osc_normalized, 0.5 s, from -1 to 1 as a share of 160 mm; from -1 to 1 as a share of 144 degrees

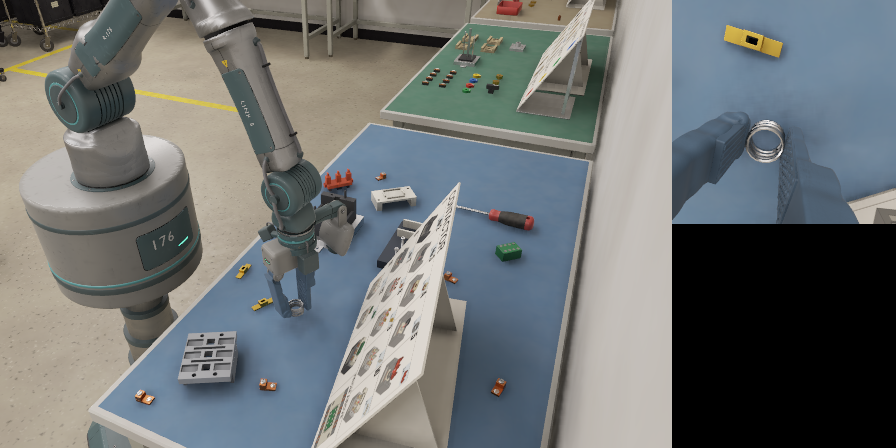R 526 -7 36, 2 0 -100, 37 93 0, 29. Base. Camera 993 -595 732, -45 69 -57, 84 54 -2

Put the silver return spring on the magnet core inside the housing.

[-0.226, 0.505, 0.215, 0.002, -0.004, 0.254, 0.57, 0.000, 0.000, 0.000]
